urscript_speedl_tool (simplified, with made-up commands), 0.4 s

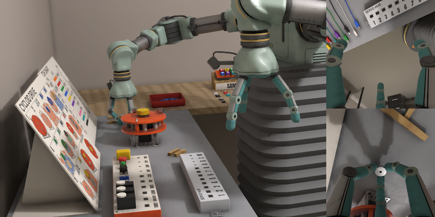R -159 464 1766, 0 100 0, 100 0 9, 19, tips 0 -17 146, 15 9 146, -15 9 146. L 184 286 1078, 0 100 0, -21 0 98, 142, tips 0 82 147, 71 -41 147, -71 -41 147. Base. Camera 494, -1 23 97, 100 6 0

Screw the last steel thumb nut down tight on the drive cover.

right: speedl(in_tool([-0.004, 0.000, -0.153, 0.00, 0.00, -1.66]), a=5)
right: rq_move(247)
right: set_thumb([0.000, 0.000, 0.000])
right: set_index([0.000, 0.000, 0.000])
right: set_middle([0.000, 0.000, 0.000])
left: speedl(in_tool([0.000, 0.000, 0.000, 0.00, 0.00, 0.00]), a=5)
left: rq_move(0)
left: set_thumb([0.000, 0.000, 0.000])
left: set_index([0.000, 0.000, 0.000])
left: set_middle([0.000, 0.000, 0.000])
set_base([0.000, 0.000, 0.000])
